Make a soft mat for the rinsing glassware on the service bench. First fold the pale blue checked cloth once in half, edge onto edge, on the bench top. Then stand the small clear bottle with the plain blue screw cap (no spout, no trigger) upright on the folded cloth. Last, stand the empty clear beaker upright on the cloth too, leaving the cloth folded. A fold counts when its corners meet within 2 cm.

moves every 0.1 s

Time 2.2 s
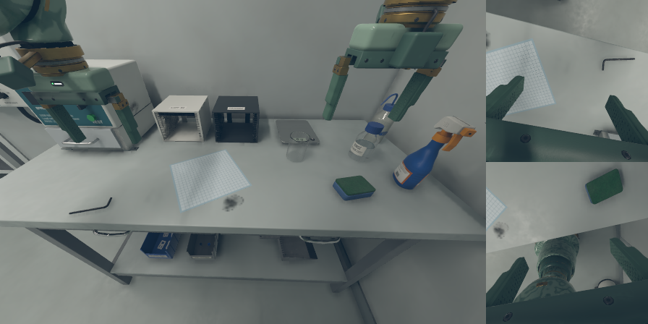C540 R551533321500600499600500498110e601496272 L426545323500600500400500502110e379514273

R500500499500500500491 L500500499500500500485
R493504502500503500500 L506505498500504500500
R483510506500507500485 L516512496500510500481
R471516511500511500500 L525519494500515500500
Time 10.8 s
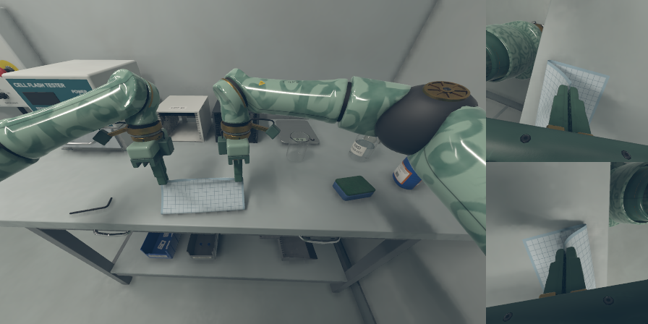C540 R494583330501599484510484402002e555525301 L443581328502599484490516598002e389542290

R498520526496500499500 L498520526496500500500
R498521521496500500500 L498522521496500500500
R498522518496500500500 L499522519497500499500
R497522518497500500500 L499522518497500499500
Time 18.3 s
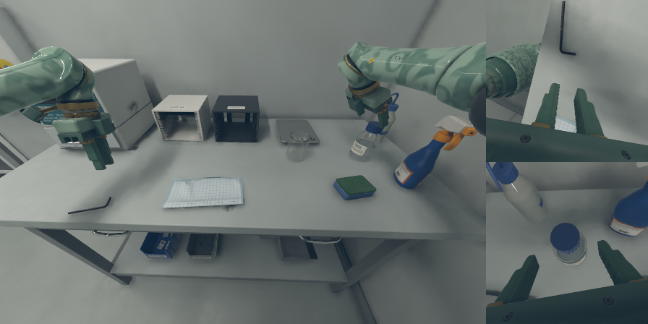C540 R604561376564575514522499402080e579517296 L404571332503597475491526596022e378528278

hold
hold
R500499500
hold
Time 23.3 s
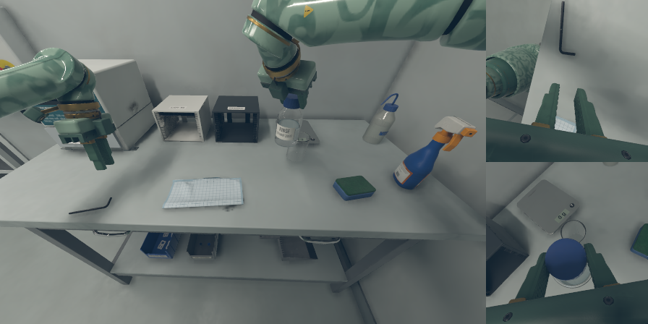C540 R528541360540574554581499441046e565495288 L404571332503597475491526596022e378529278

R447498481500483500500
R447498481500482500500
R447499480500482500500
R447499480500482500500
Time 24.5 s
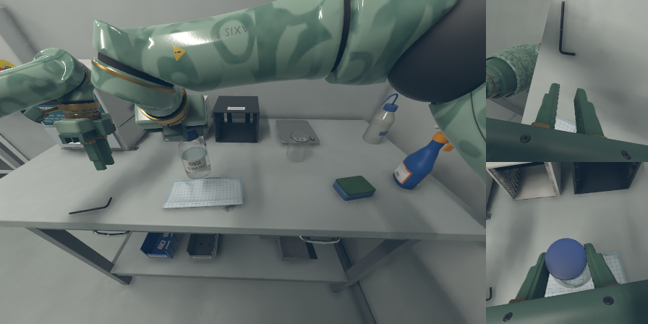C540 R462552337489575566598500517046e540503291 L404571332503597475491525596022e378529278

R471537488500487500500
R481537492500491500500
R491529495500495500500
R498519498
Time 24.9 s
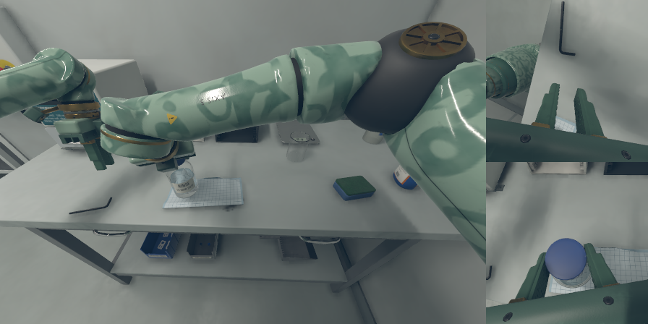C540 R452568333479575563595500532046e535511293 L404572332503597475491525596022e378529278

R501511499
R501507499
hold
R501502499500500500500
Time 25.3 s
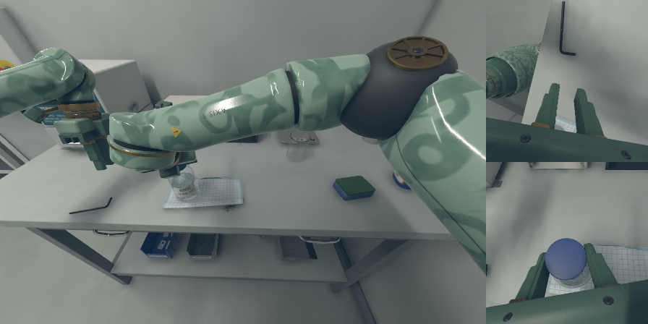C540 R452571333479574564595500532046e535513294 L404571332503597475491525596022e378529279

hold
hold
R500501500500500500534
R500499500
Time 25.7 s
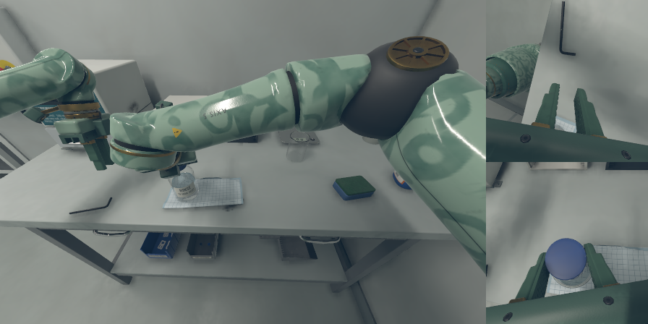C540 R452571333478574564595500532054e535513294 L404571332503597475491525596022e378529279

R500498500
R501497497
R503490491
R507481485e508487497
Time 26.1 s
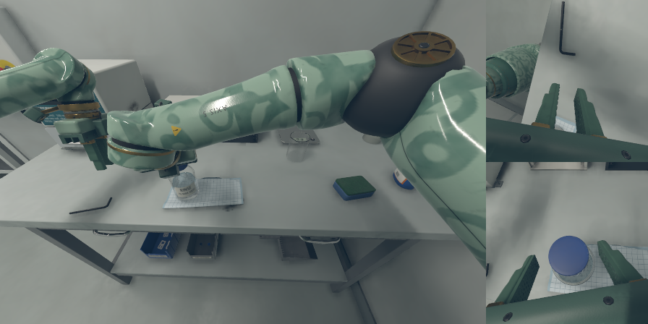C540 R453569331479574563595500532080e535511294 L404571332503597475491525596022e378529278

R514475482499502500500e513483496
R522474485498505500500
R534479498497510501500
R544486511495514501503
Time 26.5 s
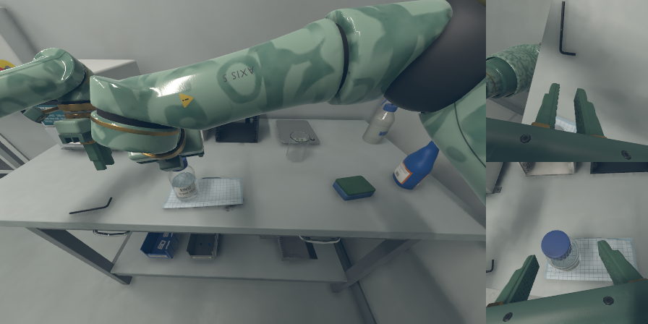C540 R462559327483576563597502525080e543504292 L404571332503597475491525596022e378529279

R549493520494516501500
R549497524494516501504
R546501526495516501500
R545504527495516501504e523506504
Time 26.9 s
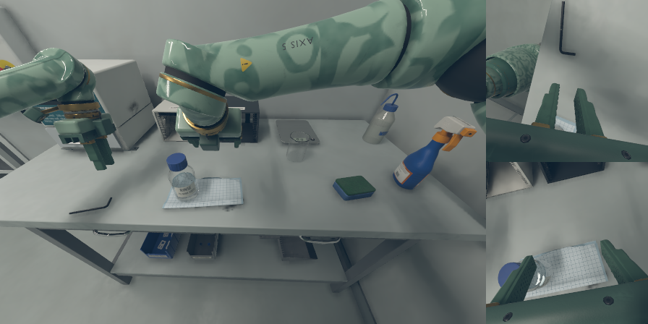C540 R483557337496580559600505501087e556502293 L404571332503597475491525596022e378529278

R544504528495516502500e523508504
R544504528495516502504e521508503
R544505527495516501500
R544505527495516501504
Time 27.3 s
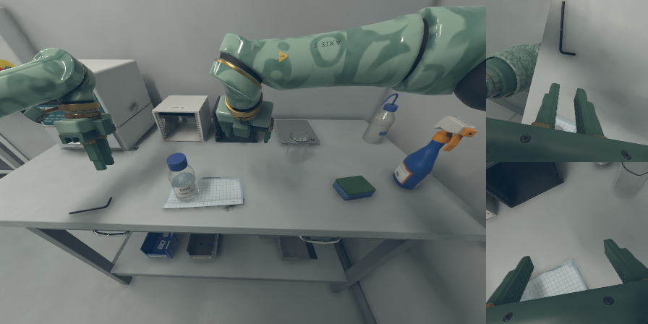C540 R502560349507585552597506477095e566506294 L404571332503597475491525596022e378529278

R543504527495516501500 L500499499
R543504527495516501504
R543505526495515501500
R543504527495515502504
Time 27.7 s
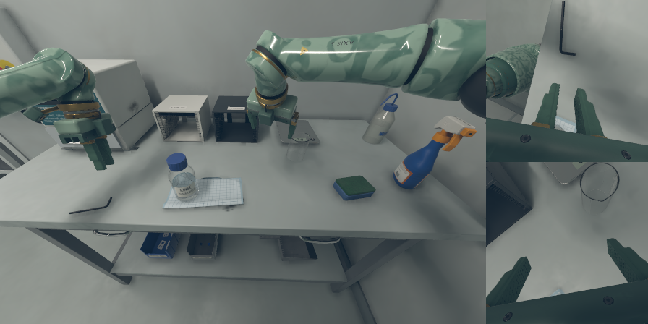C540 R521562361517589542589505454103e570509295 L404571332503597475491525596022e378529278

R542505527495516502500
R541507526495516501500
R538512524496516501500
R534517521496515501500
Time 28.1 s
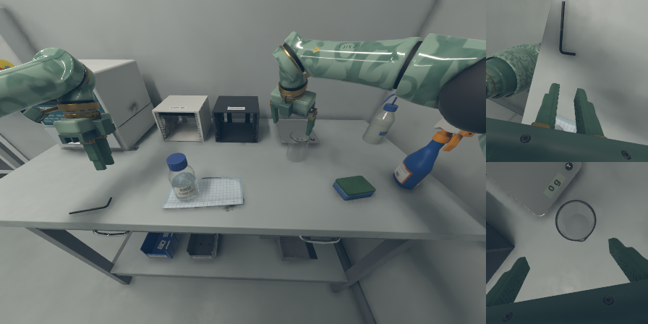C540 R539566373523593529575502434107e569514298 L404571332503597475491525596022e378529278

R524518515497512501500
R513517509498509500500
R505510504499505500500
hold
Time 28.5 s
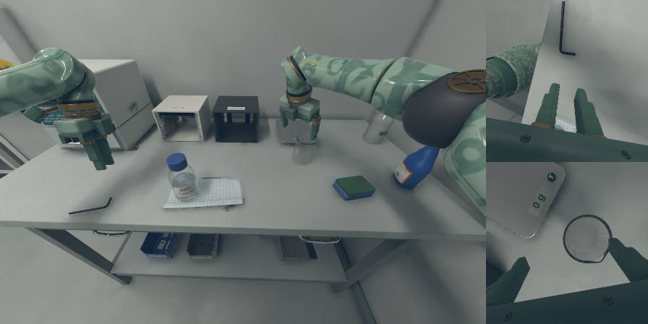C540 R546574378526594522565500424107e564521300 L404571332503597475491525596022e378529278

hold
R500499499
R501499498500501500500
R505500495500507500500
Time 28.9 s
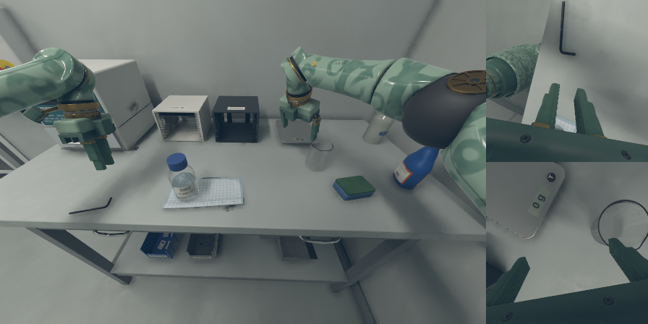C540 R546574377526594522564500423107e564521300 L404571332503597475491525596022e378529278

R510501490500513500500
R513501488500516500500
R514500487500516500500
R514501487500516500500
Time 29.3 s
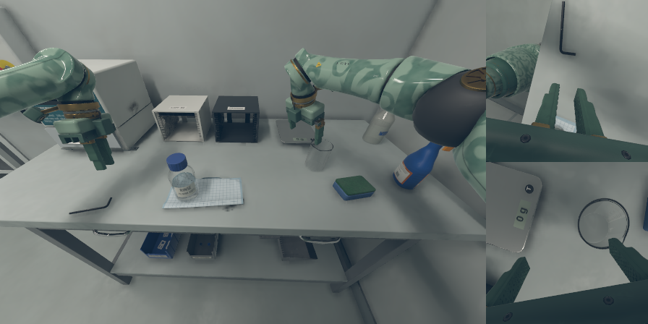C540 R551574373530594516546500411107e568519299 L404571332503597475491525596022e378529278

R513501487500517500500
R512501488500516500500
R511500490500514500500
R507500493500508500500
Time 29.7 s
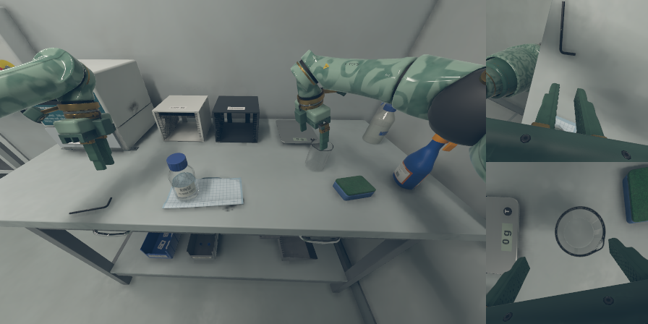C540 R557575368533594508524500403107e571518299 L404571332503597475491525596022e378529278

hold
hold
R500499500500500500500
R501500499500501499500
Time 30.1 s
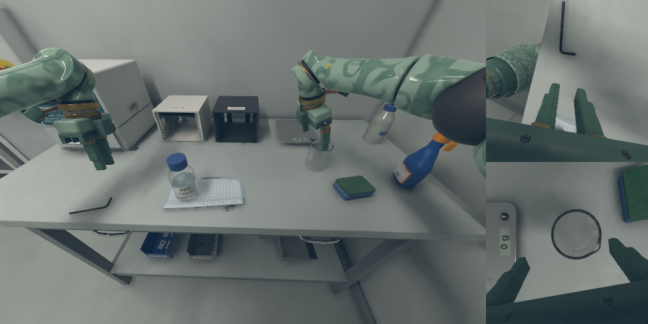C540 R557575368533594508522500402107e572518298 L404571332503597475491525596022e378529278

R504502496501501493500
R508504493503502488500
R511506492503503486500
R513510493502503487493
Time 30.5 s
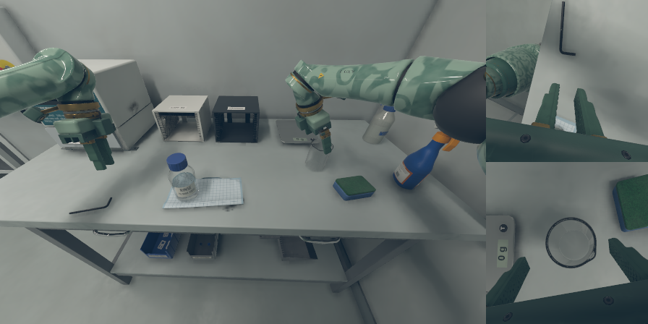C540 R561577365547588509519500402107e571517298 L404571332503597475491525596022e378529278

R514516497502501492500e505510503
R514520501501500497495
R514519502
R510515501
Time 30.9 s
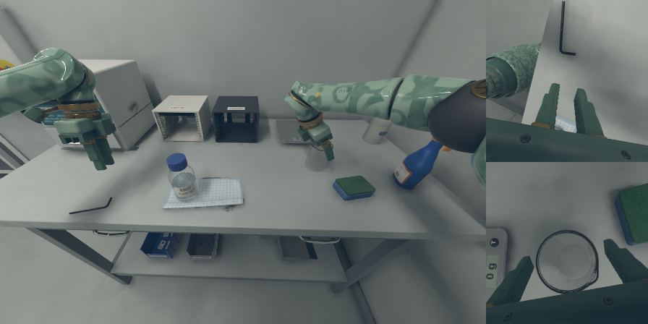C540 R566585365553584510518500402095e574522299 L404571332503597475491525596022e378529278

R505508500
hold
hold
R500500499500500500469
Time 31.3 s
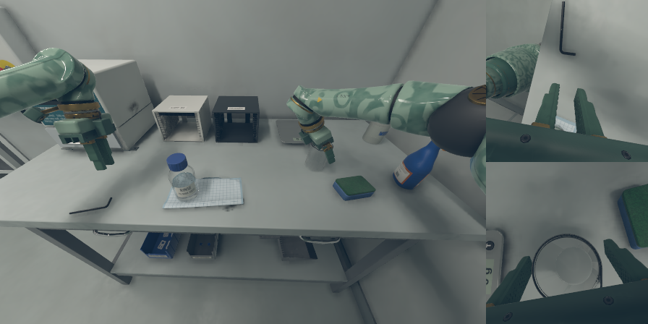C540 R568587366553584510518500402095e575523299 L404571332503597475491525596022e378529278

hold
hold
hold
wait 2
R500497500
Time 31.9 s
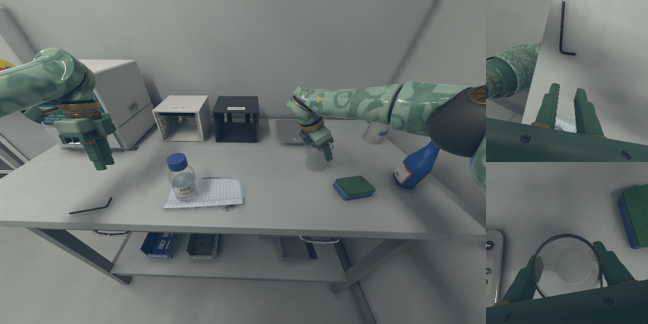C540 R568587366553584510518500402069e575523299 L404571332503597475491525596022e378529278

R500487499
R500476499
R500473499
R500476499
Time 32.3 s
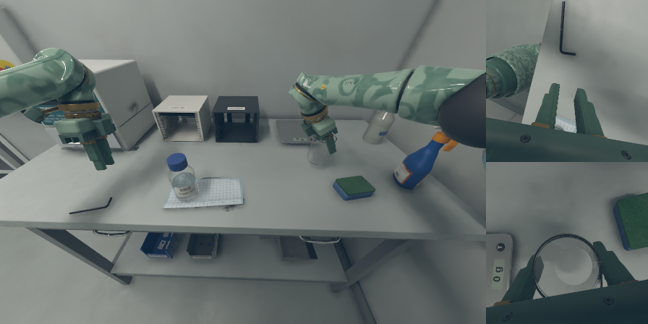C540 R568578366553584510518500402069e574519298 L404571332503597475491525596022e378529278

R500485499
hold
hold
hold
R489499496500494500500
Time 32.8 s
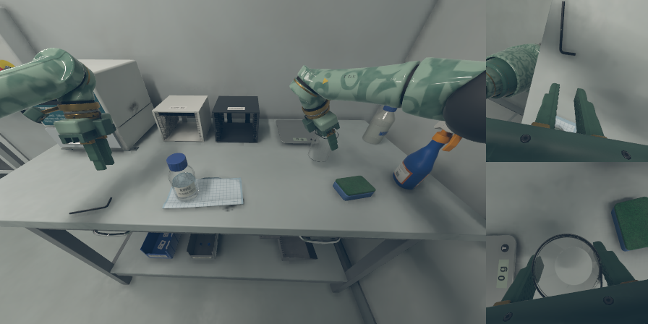C540 R568576365553584510518500402069e574517298 L404571332503597475491525596022e378529278

R476499492500488500500
R468499490500485500500
R465499489500483500500
R464500488500482500500
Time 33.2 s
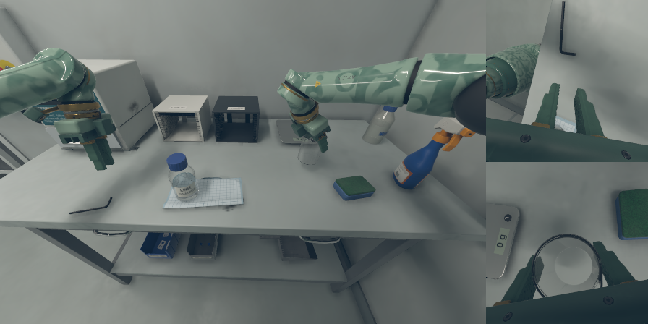C540 R555576362550584522539500408069e574514296 L404571332503597475491525596022e378529278

R464500488499482500500
R464499488499482500500
R463499488500482500500
R463500488500482500500
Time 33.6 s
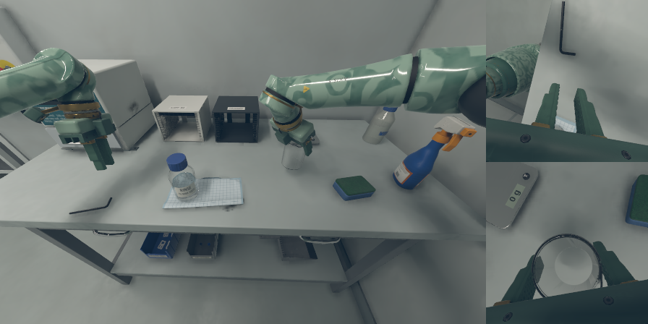C540 R539576357543584534563500422069e572511296 L404571332503597475491526596022e378529278

R463500488500482500500e493501502
R463499488500482500500
R463500488500482500500
R463500488499482500500
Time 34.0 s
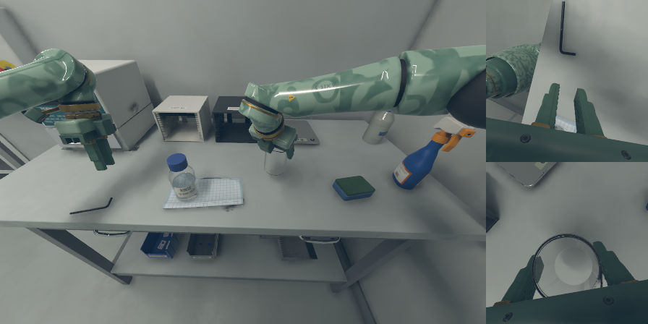C540 R523576352532584545581500442069e568511297 L404572332503597475491525596022e378529279

R463499488499482500500
R463499488500482500500
R463499487500482500500
R462500487500482500500
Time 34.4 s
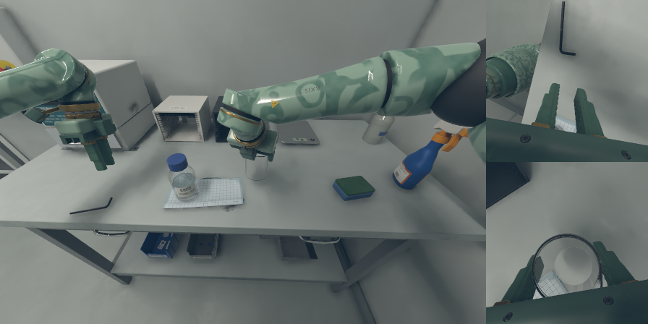C540 R506576347519584551594499466069e563511297 L404572332503597475491525596022e378529279

R462500487500482500500
R462500487500482500500
R463502487500482500500
R467510488500484501500e488513505
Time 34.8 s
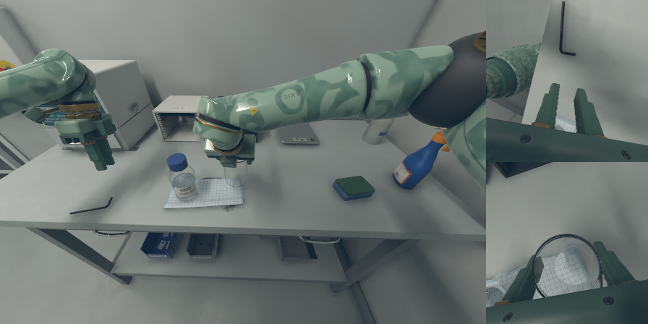C540 R490576341505584554600499493069e556512298 L404572332503597475491525596022e378529279

R473519490500487501500
R484520494500492500500
R494515497500497500500
R499510498
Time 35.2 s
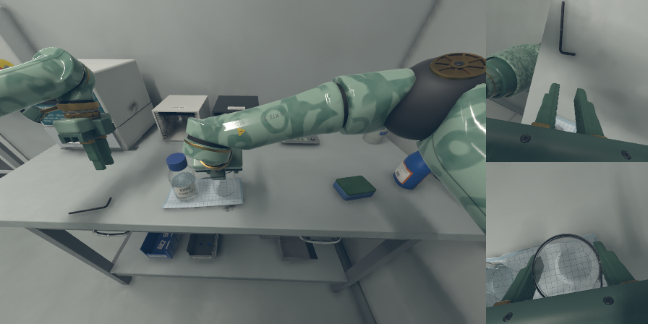C540 R482584338497584554600500506069e553517299 L404571332503597475491525596022e378529278

R501507499
R501504500
hold
hold
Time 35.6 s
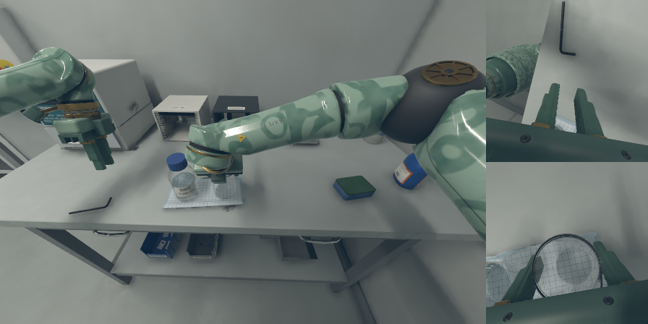C540 R482586338497584554600500506069e552518300 L404571332503597475491525596022e378529278

hold
hold
R500500499
R500501500
R500502500
R500499499
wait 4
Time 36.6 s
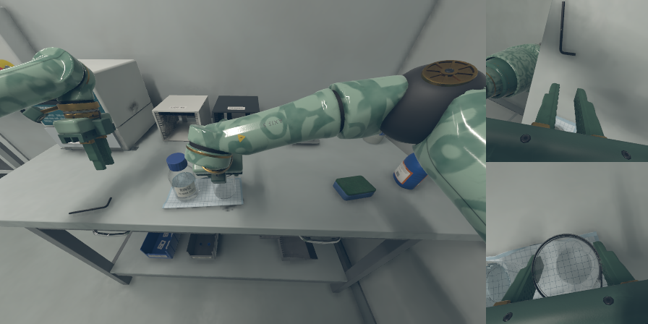C540 R482586338497584554600500506069e552518300 L404571332503597475491525596022e378529278

hold
R500500500500500500522
hold
hold
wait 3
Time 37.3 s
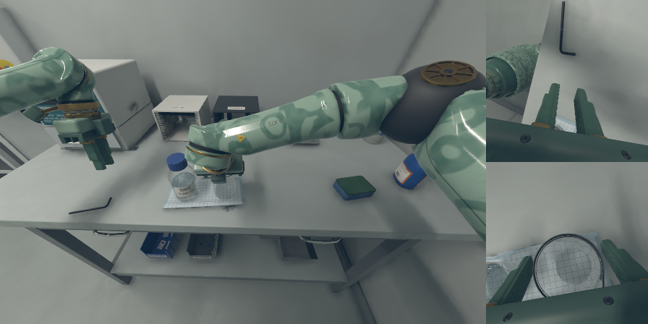C540 R482586338497584554600500506091e552518300 L404571332503597475491525596022e378529278

R501496497
R501487491
R501479486
R501473482
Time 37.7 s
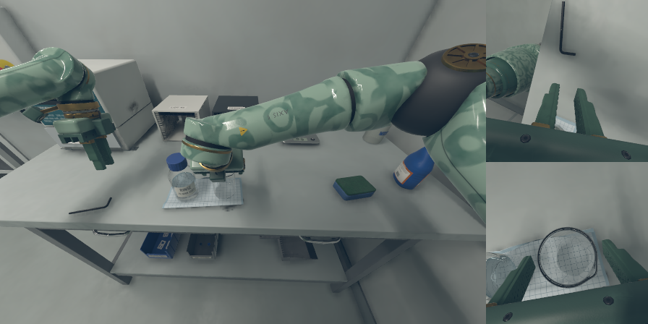C540 R482580334497584554600500506091e553515298 L404571332503597475491525596022e378529278

R502469480
R506466482
R510465485
R516465490
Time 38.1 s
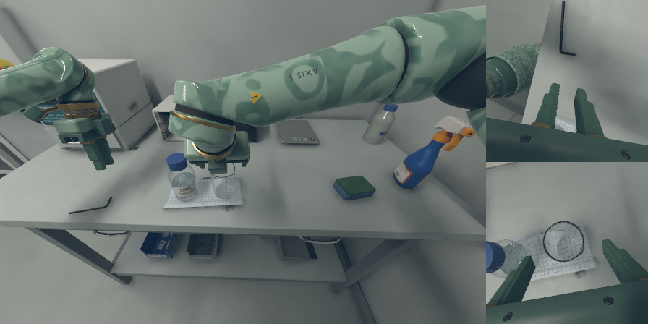C540 R485565327497584555600500506091e557505294 L404571332503597475491525596022e378529278

R519468495
R516475498
R511484499
R505493499
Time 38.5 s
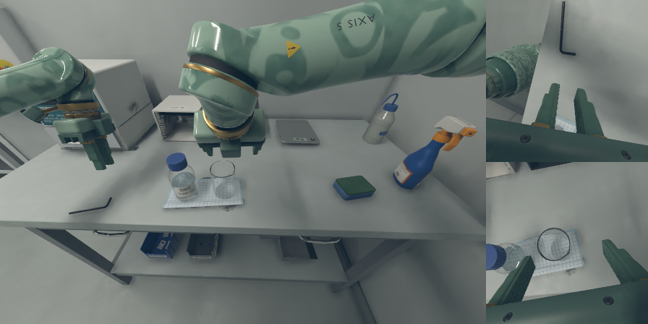C540 R491556326497584554600500506091e564499291 L404571332503597475491525596022e378529278

hold
R500499500
hold
hold
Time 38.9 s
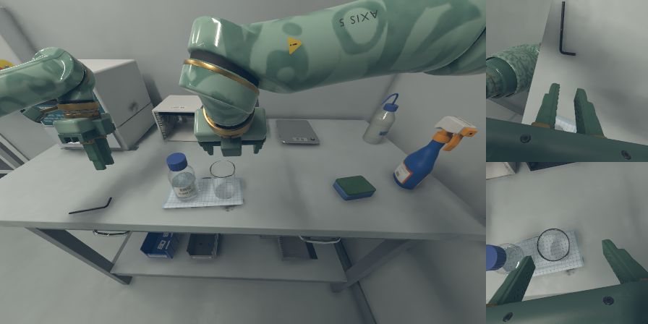C540 R491555326497584554600500506091e564498290 L404571332503597475491525596022e378529278

hold
hold
hold
hold
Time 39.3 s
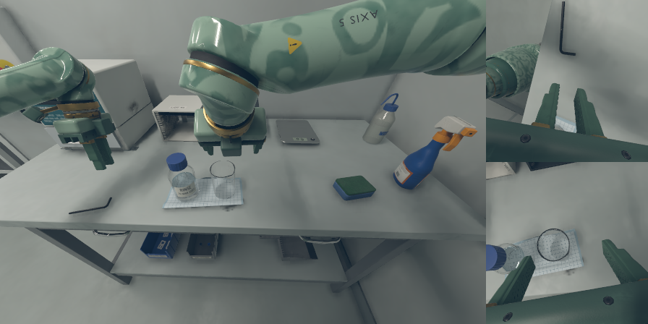C540 R491555326497584554600500506091e564498290 L404571332503597475491525596022e378529278

done
